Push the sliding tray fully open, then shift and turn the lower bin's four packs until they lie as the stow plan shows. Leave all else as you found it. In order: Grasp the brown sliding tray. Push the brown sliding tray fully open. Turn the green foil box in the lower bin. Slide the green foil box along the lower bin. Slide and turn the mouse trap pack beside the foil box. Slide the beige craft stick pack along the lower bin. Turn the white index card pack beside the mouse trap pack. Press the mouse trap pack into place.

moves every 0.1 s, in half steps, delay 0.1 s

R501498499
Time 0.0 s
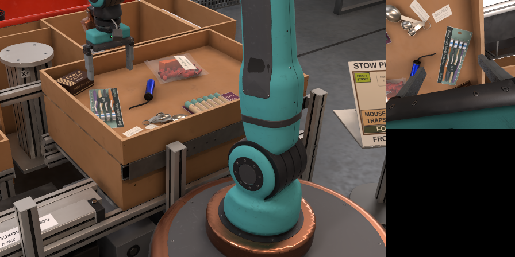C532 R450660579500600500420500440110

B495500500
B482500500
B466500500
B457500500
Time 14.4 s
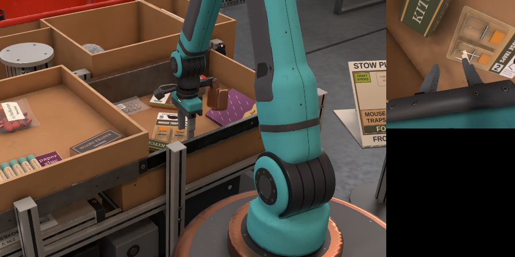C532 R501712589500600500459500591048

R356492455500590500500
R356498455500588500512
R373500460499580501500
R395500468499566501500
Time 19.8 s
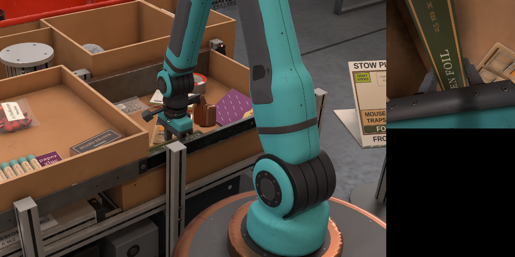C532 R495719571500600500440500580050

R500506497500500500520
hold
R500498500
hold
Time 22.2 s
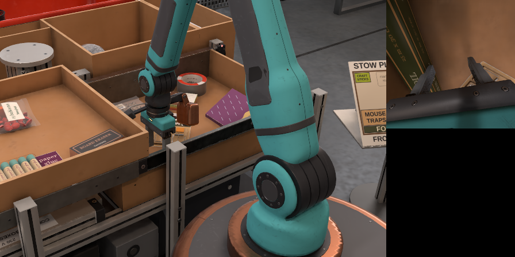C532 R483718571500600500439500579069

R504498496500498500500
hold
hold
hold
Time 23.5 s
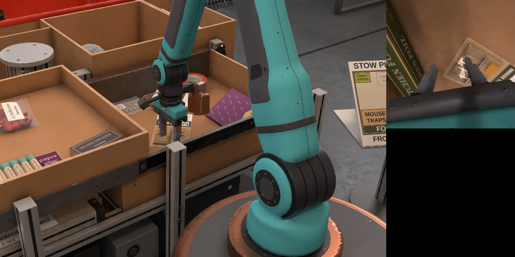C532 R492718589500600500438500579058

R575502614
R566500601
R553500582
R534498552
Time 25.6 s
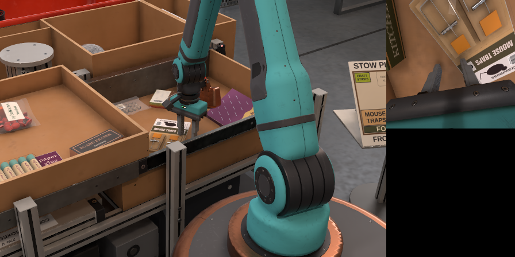C532 R504724599501600500414500550040

R466496430499452501500
R463496433499454501500
R463498433500454500500
R460498433500454500500
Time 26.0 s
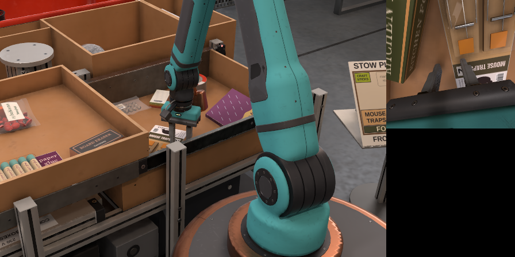C532 R498724589500600500404500527040

R459498435500454500500
R458498436499454501500
R456500438499454501500
R458500439499454501500
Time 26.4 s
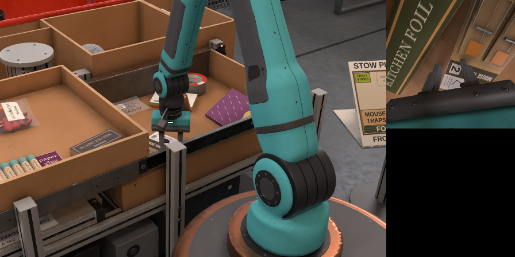C532 R491724578501600500400501500040

R457498440500456500500
R457496446500458500500
R463496454499466501500
R472498465499476501500
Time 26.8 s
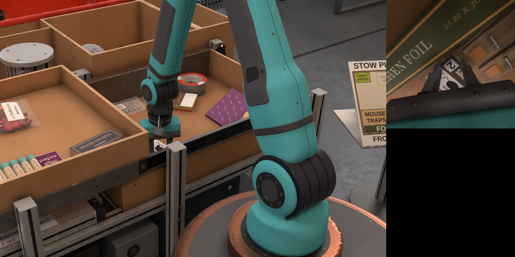C532 R484724568501600500403501474040

R484498478499486501500
hold
hold
hold
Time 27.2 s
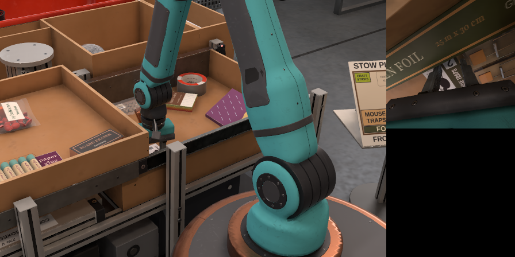C532 R480724564501600500407501463039

R506494505
R509488514500506503500
R499482537499530504500
R484480561496558507490
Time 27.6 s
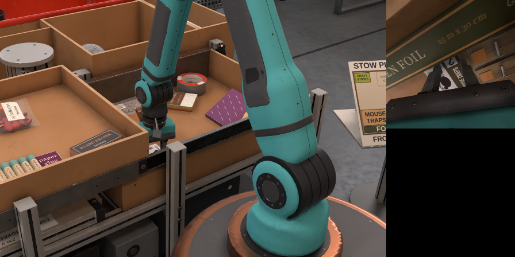C532 R481722566499600500405499467040

R465478579492582509500
R453476587491594510500
R443474586488600511500
R436474585486602509500
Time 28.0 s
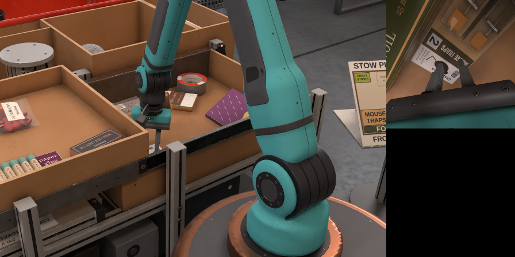C532 R474719580493600496402494518030

R429474584485604508500
R421474580483604507500
R416474578481602507500
R410474572478602507500
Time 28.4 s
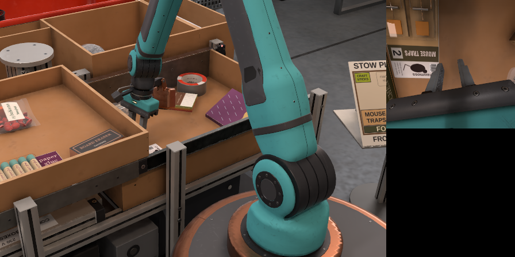C532 R461715594485599493431495572030

R404472570476602506500
R401472567475600504500
R405472560475590504500
R417476549478576504500
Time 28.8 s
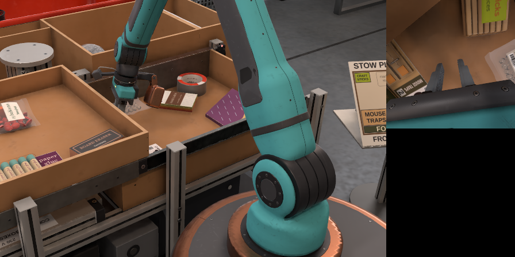C532 R447711605479597491476504597030

R444482530486550504500
hold
hold
hold
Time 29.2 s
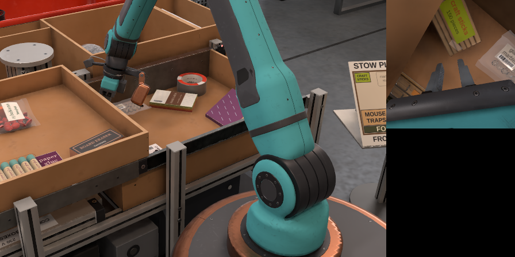C532 R438709610474596489504512599030

hold
R501518501499500499500
R501536501498498496500
R496548510497498495500
R490544518500496494500
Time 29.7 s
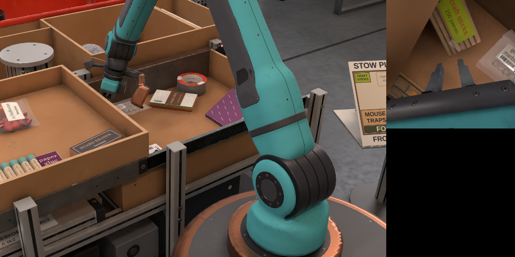C532 R438713610475596488504513599030

R481528534
R472512544501496499500
R463500548501496501500
R459496544501496501500
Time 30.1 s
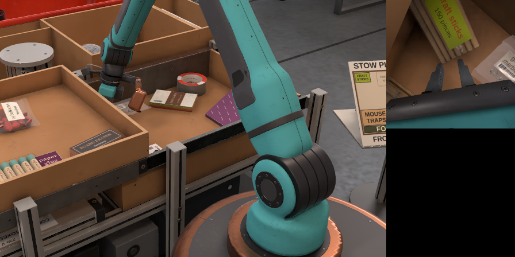C532 R435717615478597488502513599030

R461496532
R467498522
hold
R490498505
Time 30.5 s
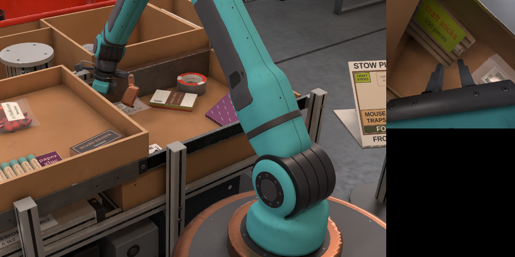C532 R428717621478597488500513599030

hold
hold
R508494499
R521490503
R545490521503502497500
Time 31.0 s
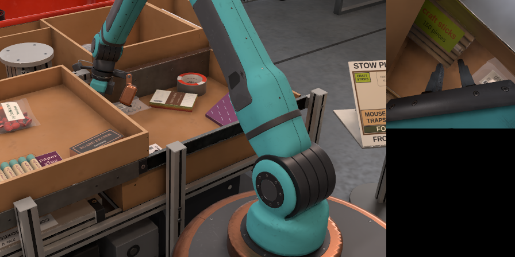C532 R428717622478597488501513599030

R566494543504504493526
R590498564505508488500
R610500578505510486531
R620500585505512486500
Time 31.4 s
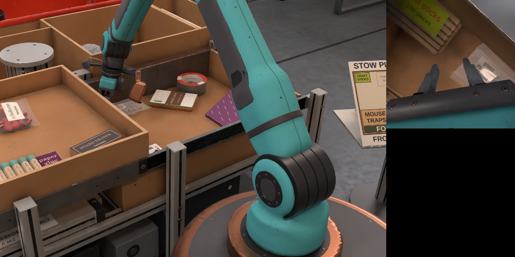C532 R440717629481598490504511599066

R626500587506512484515
R627500588506512484500
R627500588507512483514
R626500590509512484500
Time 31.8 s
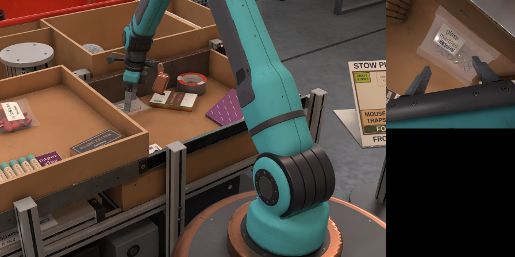C532 R458717642488599493511508599086

R623500587509512484510
R611500577508510485500
R593500564506508487500
R559498542
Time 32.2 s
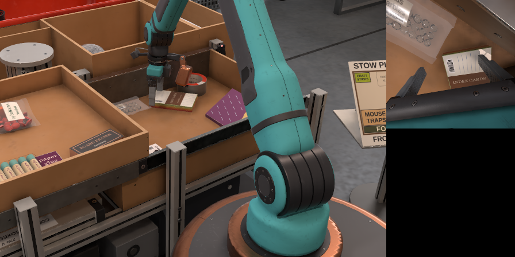C532 R479717656496600498518503598110

hold
hold
hold
hold
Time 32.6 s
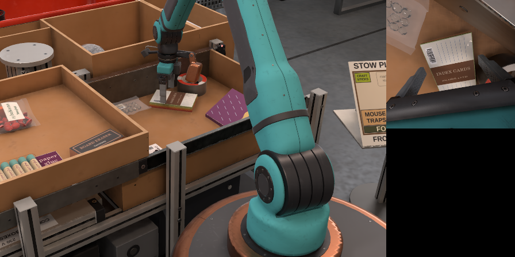C532 R487717662500600499520501598110

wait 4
R500496497
hold
hold
R499510499
R499522499
R500532500
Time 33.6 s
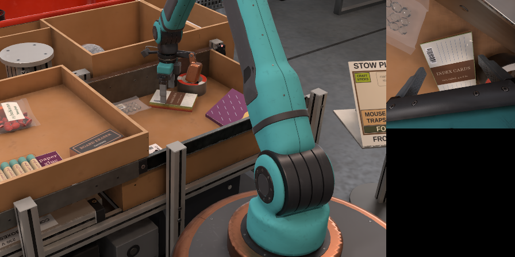C532 R487718662500600500520500598110

R500532500
R500522500
hold
hold
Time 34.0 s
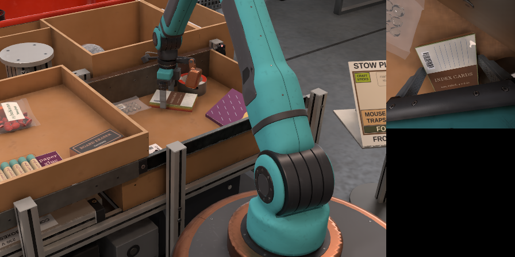C532 R486724662500600500520500598110

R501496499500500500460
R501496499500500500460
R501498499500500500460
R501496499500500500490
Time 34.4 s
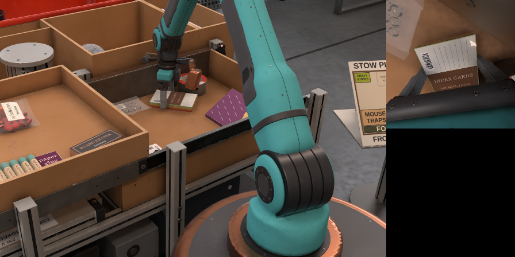C532 R487724662500600500520500598101

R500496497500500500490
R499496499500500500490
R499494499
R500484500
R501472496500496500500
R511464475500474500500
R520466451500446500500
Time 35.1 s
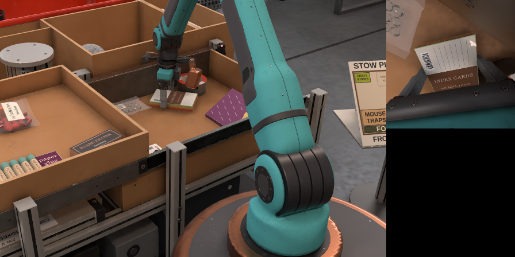C532 R487722662500600499519501598101

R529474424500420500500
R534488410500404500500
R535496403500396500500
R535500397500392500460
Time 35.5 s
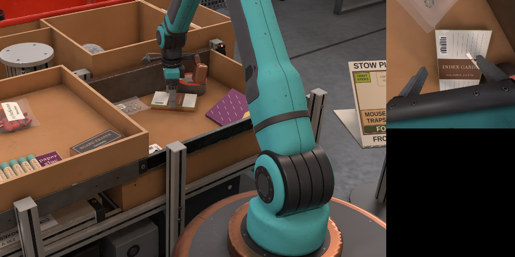C532 R491718649500600500472500596091

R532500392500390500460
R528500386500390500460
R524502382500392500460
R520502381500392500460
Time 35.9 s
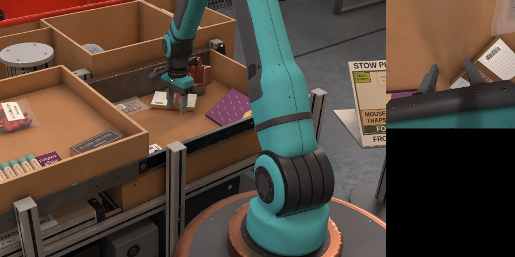C532 R496719631500600500420500560035

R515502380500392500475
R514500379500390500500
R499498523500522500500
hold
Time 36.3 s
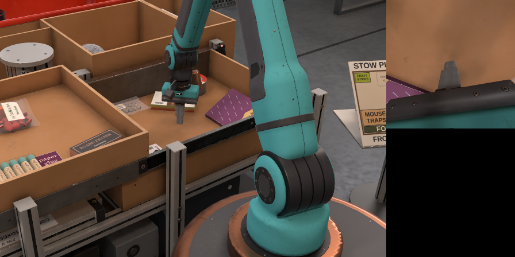C532 R499719611500600500400500502000

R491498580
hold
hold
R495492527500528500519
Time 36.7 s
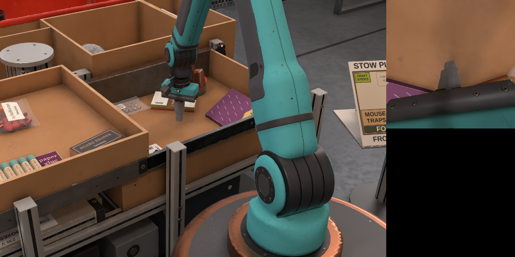C532 R498719621500600499405500532000

R489492557500554500540
R484490585500580500540
R482490593501592499540
R482490596501598499524
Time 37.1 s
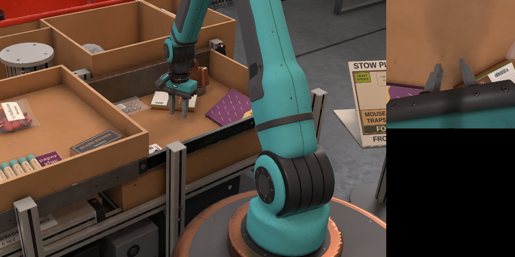C532 R497718629500600499417500555044

R483490595501600499527
R483492595500600500500
R483492592500598500522
R486494586500592500500
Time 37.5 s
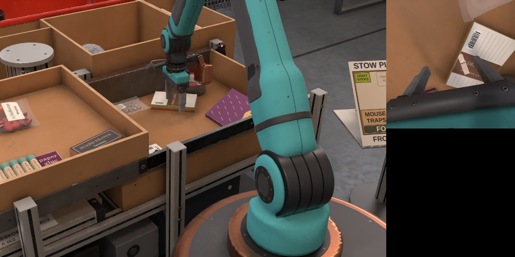C532 R493717647500600499468501595101

R488494574501582499500
R493496547503556500500
R496496523
hold
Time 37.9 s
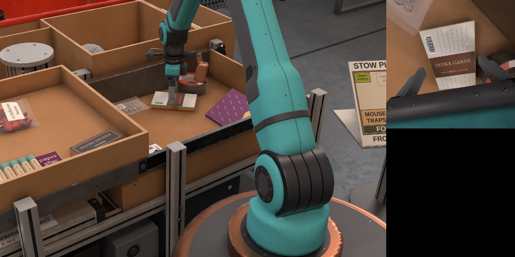C532 R492717659500600499511501599110

R500496500500502500500
hold
hold
hold
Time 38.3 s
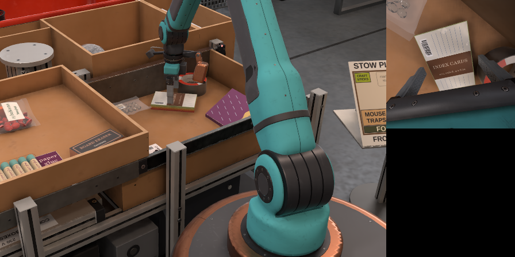C532 R492717659500600500513500599110

R500512497500496500500
R500526494500494500500
R500536494
R498536496
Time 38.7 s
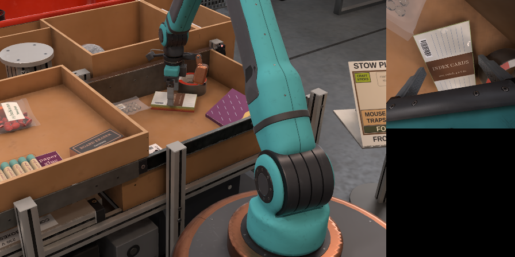C532 R492720659500600499511501599110

R499522499
hold
hold
hold
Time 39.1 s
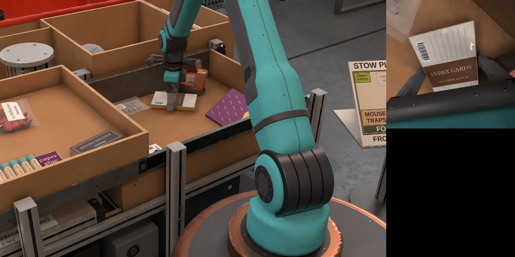C532 R492724659500600499511501599110

R501498499500500500460
R501498499500500500460
R500498500500500500460
R499498499500500500490
R499498499500500500490
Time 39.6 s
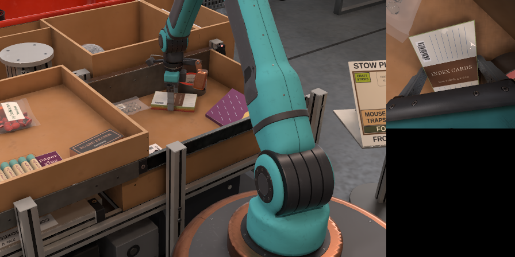C532 R492724659500600499511501599101

R500498497500500500490
R501492499
R501484499
R500474500
R499466499
R499468499
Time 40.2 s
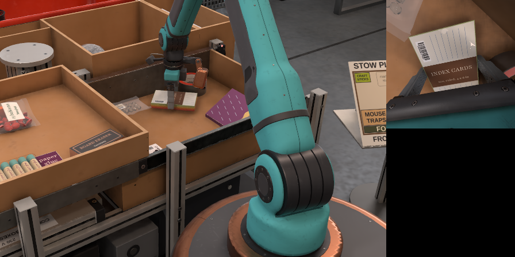C532 R492722659500600499511501599101

hold
R501486499
hold
hold
